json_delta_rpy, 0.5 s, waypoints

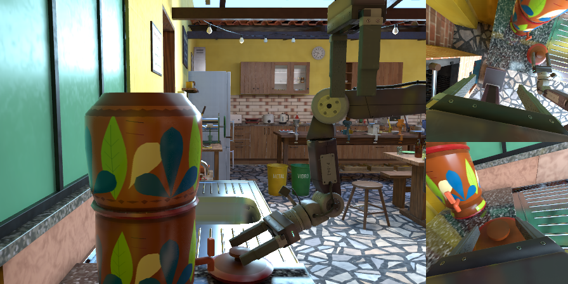R 556 -265 58, 89 17 -42, 19 -98 0, 95. L 406 33 449, 0 0 -100, 0 -100 0, 110. Camera 626 613 426, 0 -99 -11, -100 0 0

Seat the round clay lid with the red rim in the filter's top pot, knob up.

{"right": {"position": {"x": 0.3, "y": 0.6, "z": -1.0}, "rotation": {"roll": 0.1, "pitch": 0.1, "yaw": 0.0}, "grip": 0.14}, "left": {"position": {"x": -0.1, "y": -0.1, "z": 0.0}, "rotation": {"roll": -0.1, "pitch": -0.1, "yaw": 0.0}}}
